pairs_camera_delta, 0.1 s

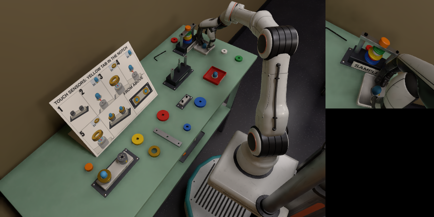R 247 -374 1348, 2 59 81, -58 -65 49, 36, tips 21 38 176, 34 95 178, 9 95 178, -14 57 94, -30 55 85. Camera 1749, -2 -59 -81

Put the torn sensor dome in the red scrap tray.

position x=+0 y=+0 z=+0 grip=-2 thumb thumb_x=+0 thumb_y=+1 thumb_z=+0 index index_x=+0 index_y=-2 index_z=+0 middle middle_x=+0 middle_y=-3 middle_z=+0 ring ring_x=+0 ring_y=+0 ring_z=-1 little little_x=+1 little_y=+0 little_z=+0
